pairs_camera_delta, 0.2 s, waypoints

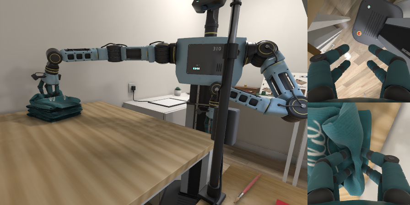R -568 -35 905, -36 87 33, -84 -46 30, 7, tips 19 -16 129, 19 7 127, -19 9 128, -19 -12 128. L 283 152 816, -4 98 21, -2 -21 98, 35, tips 19 26 131, 19 -26 131, -19 -25 131, -19 25 131. Base. Camera 1114, 4 -98 -21

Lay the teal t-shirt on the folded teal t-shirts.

R: position x=-3 y=-1 z=+1 rotation rx=+0.2 ry=-0.1 rz=+0.7 grip=+1 thumb thumb_x=+0 thumb_y=+0 thumb_z=+1 index index_x=+0 index_y=+2 index_z=+2 middle middle_x=+0 middle_y=+0 middle_z=+1 ring ring_x=+0 ring_y=+0 ring_z=+1 | L: position x=+0 y=+0 z=+0 grip=-1 thumb thumb_x=+0 thumb_y=+0 thumb_z=+0 index index_x=+0 index_y=+0 index_z=+0 middle middle_x=+0 middle_y=+0 middle_z=+0 ring ring_x=+0 ring_y=+0 ring_z=+0 | base forward=+0 left=+0 turn_left=+0.0
